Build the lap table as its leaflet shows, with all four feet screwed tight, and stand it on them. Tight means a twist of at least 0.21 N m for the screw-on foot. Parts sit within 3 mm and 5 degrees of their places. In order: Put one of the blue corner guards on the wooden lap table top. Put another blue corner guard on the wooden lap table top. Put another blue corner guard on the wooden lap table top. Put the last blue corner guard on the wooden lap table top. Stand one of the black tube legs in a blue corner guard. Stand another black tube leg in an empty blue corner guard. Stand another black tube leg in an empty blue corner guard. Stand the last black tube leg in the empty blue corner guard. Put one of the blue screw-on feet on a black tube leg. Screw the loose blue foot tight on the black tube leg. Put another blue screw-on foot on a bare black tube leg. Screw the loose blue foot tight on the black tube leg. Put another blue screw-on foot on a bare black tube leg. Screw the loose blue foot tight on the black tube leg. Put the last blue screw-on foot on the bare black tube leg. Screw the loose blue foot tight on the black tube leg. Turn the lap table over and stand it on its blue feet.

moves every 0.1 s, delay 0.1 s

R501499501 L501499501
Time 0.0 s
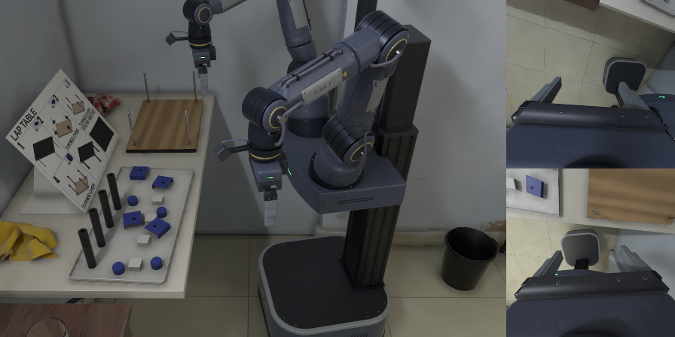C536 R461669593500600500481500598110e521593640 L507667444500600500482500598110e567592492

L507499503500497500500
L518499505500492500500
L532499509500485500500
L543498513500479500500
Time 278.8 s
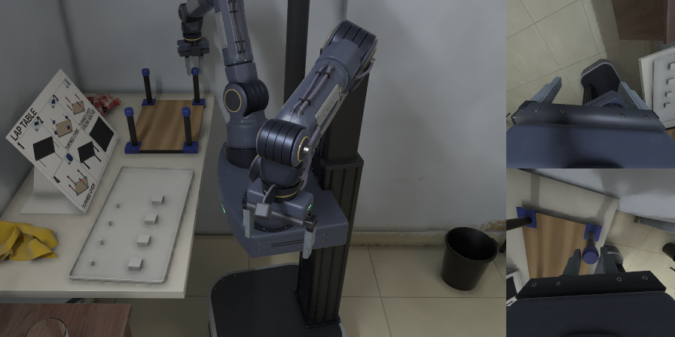C536 R444695670500600500590500543037e479597612 L513666415500600500411500545110e550594482

R501499500500439500500
R500500500500438500500
R500500500500438500500
R500500499500438500500
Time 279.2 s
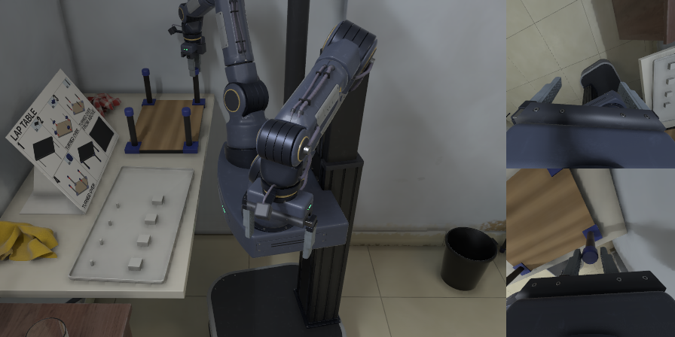C536 R445695670500600500525500597037e480597613 L513666415500600500411500545110e550594482

R501499499500438500500
R501499499500438500500
R500499500500442500500
R500499500500455500500
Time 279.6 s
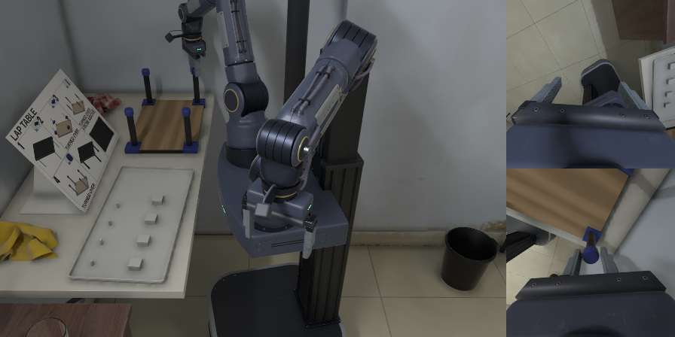C536 R445695670500600500442500582037e481597613 L513666415500600500411500545110e550594482

R500499499500470500484
R500500499500486501500
R500500499
R500500499500500500500
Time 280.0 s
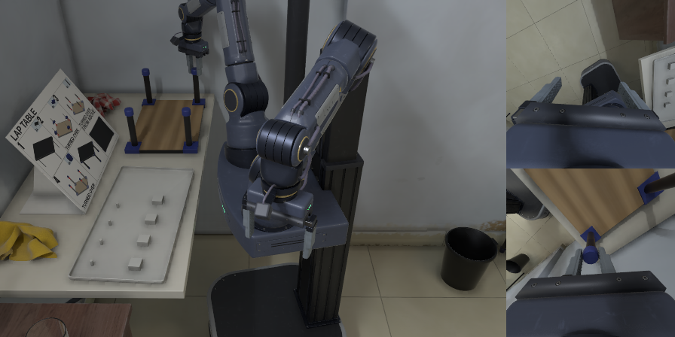C536 R445695670499600500416500554029e481597614 L513666415500600500411500545110e550594482

hold
hold
R500500499500525500500
R500500499500549500500
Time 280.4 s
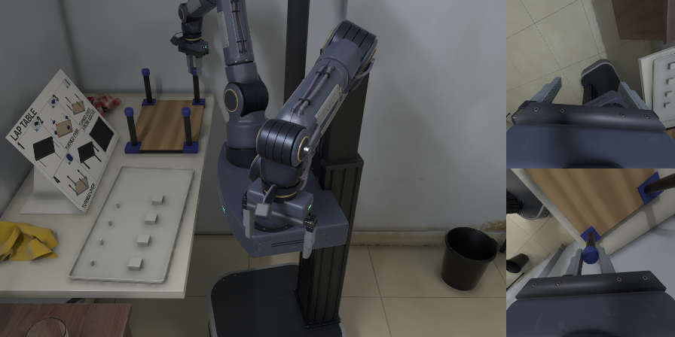C536 R445695670500600500417500556029e481597614 L513666415500600500411500545110e550594482

R500500499500562500500e501500501
R500500499500561500500
R500500499500562500500
R500500499500561500500
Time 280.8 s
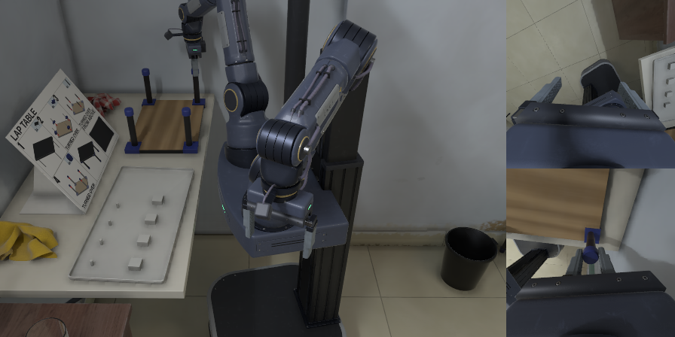C536 R445695670500600500488500599029e481597614 L513666415500600500411500545110e550594482

R500500499500562500500
R500500500500561500500
R501500500500563500500
R501500500500561500500
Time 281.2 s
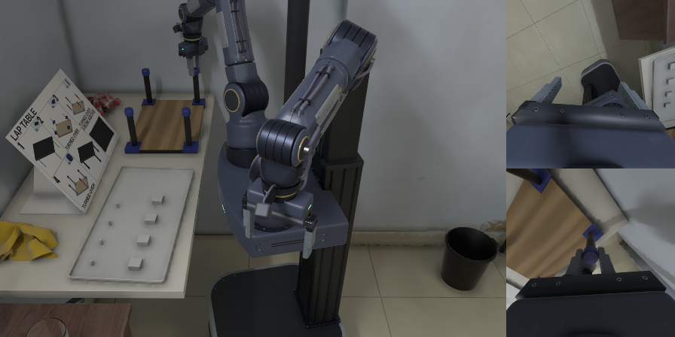C536 R444695670500600500569500573029e480596613 L513666415500600500411500545110e550594482

R501500500500563500500
R501500499500562500500
R500499499500562500500
R500499500500563500500
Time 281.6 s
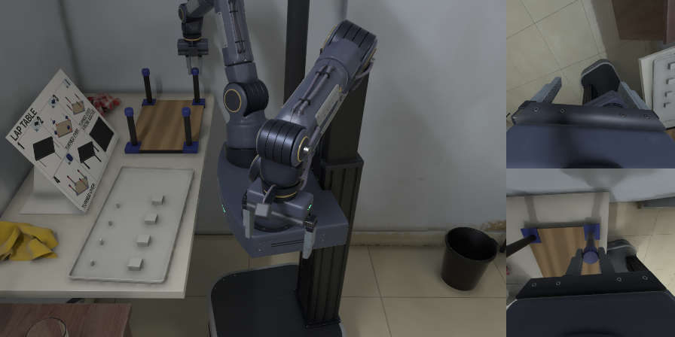C536 R444695670500600500600500493029e479596612 L513666415500600500411500545110e550594482

R501500500500562500500
R501500500500561500500
R501500500500562500500
R501500500500562500500
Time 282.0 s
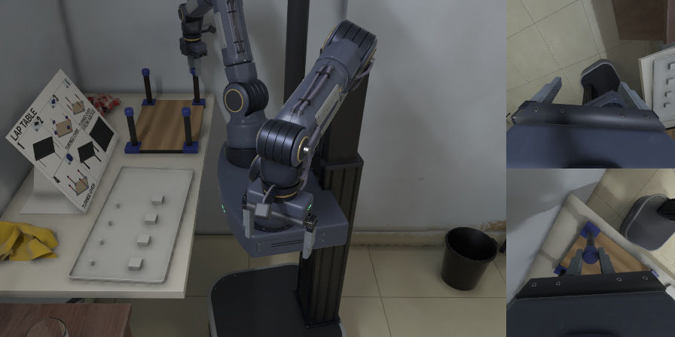C536 R444695670500600500559500419029e478596612 L513666415500600500411500545110e550594482

R501500500500563500500
R501500500500560500500
R501500500500546500500
R501500500500528500514
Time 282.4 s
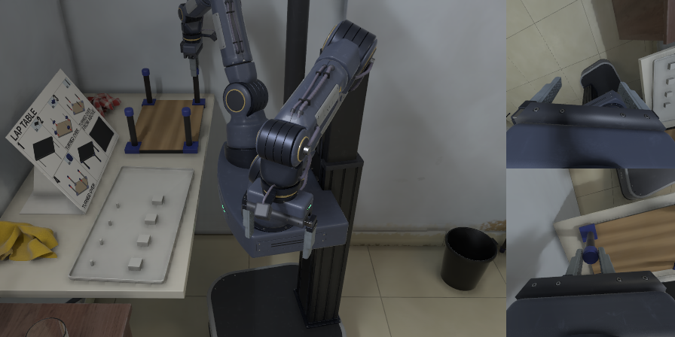C536 R445695671500600500478500402029e477596611 L513666415500600500411500545110e550594482

R501500500500514500508
hold
hold
hold
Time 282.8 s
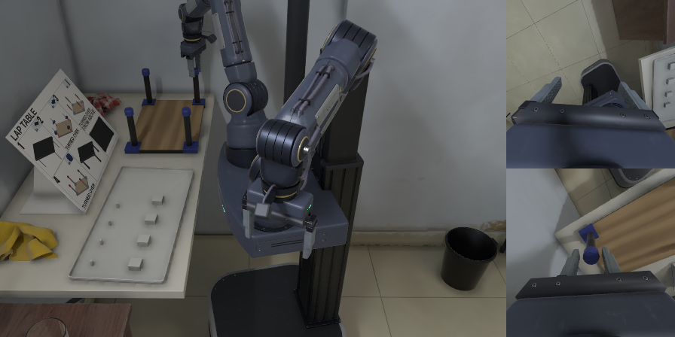C536 R445695671500600500461500408043e476596611 L513666415500600500411500545110e550594482

hold
hold
hold
R500499499500476500500
R500499499500451500500
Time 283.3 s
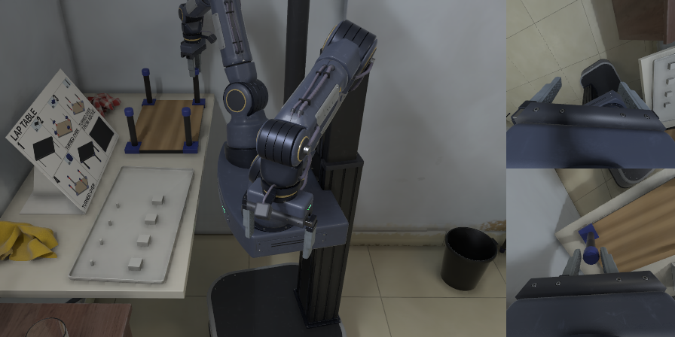C536 R445695671500600500463500407037e476597611 L513666415500600500411500545110e550594482

R500499499500439500500
R500499499500439500500
R500499499500438500500
R501500500500439500500
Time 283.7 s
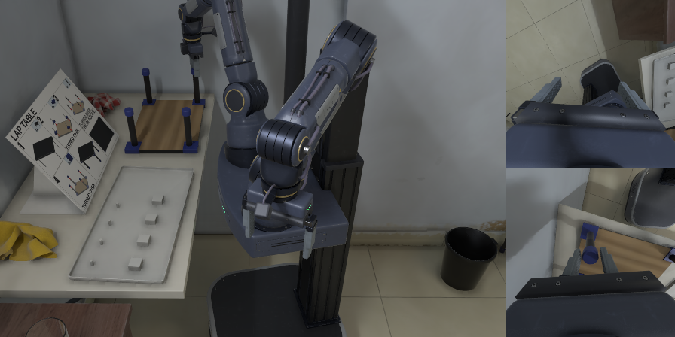C536 R445695670500600500545500411037e477596611 L513666415500600500411500545110e550594482

R501500500500437500500
R500499500500437500500
R500499499500439500500
R501499499500438500500
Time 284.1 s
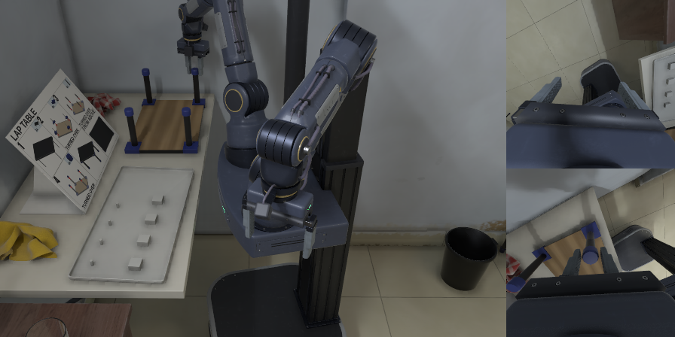C536 R444695670500600500598500478037e478596612 L513666415500600500411500545110e550594482

R501500499500438500500
R500500500500438500500
R500500500500438500500
R500499500500438500500
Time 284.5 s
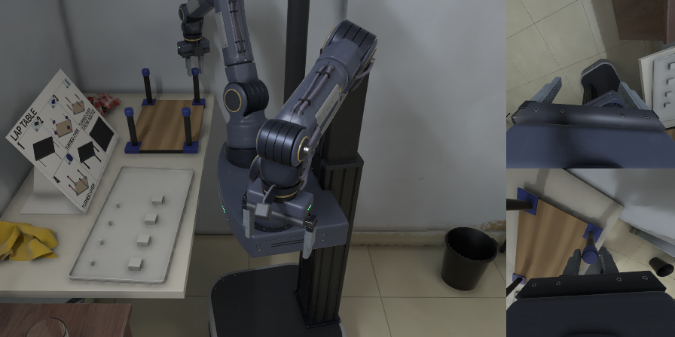C536 R445695670500600500579500562037e479596612 L513666415500600500411500545110e550594482

R501499500500439500500
R500499500500438500500e505501503
R500500500500438500500
R500500500501439500500
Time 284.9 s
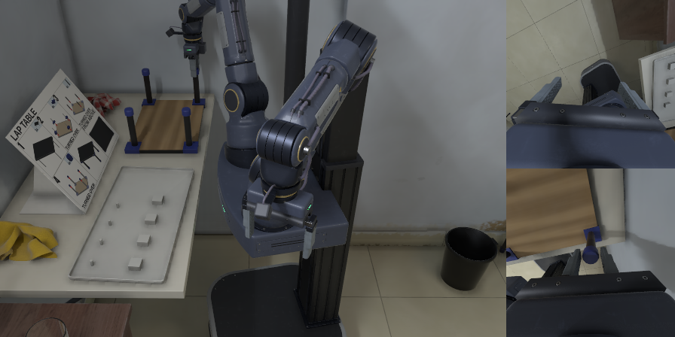C536 R445695670500600500503500600037e480597613 L513666415500600500411500545110e550594482

R500499499501438500500
R500499499500440500500
R500499499500454500500
R500500500500472500484
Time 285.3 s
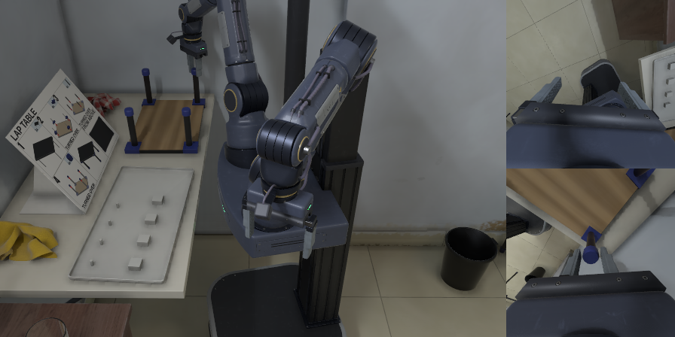C536 R445695670500600500427500569037e481597614 L513666415500600500411500545110e550594482

R500500500500486500500
hold
R500499499
hold
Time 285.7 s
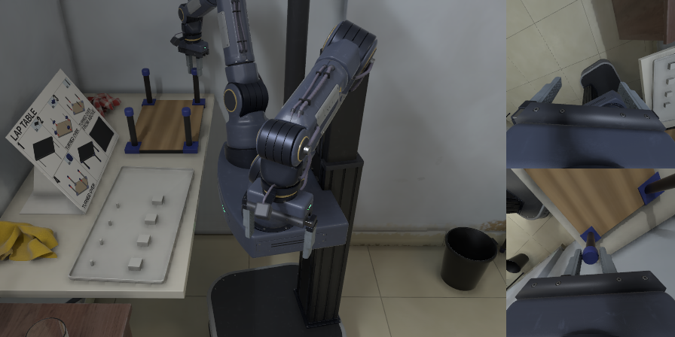C536 R445695670500600500416500554030e481597614 L513666415500600500411500545110e550594482

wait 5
R501498499
hold
hold
R501498499500525500500
R501498499500549500500
R501498499500561500500
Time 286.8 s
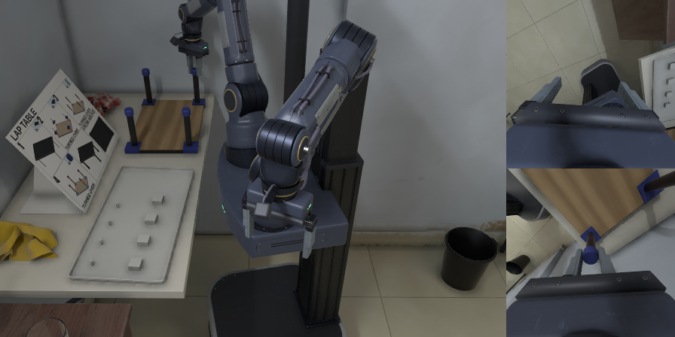C536 R445695670500600500423500563029e481597614 L513666415500600500411500545110e550594482

R500498500500561500500
R500498500500562500500
R500498500500561500500
R500498500500562500500
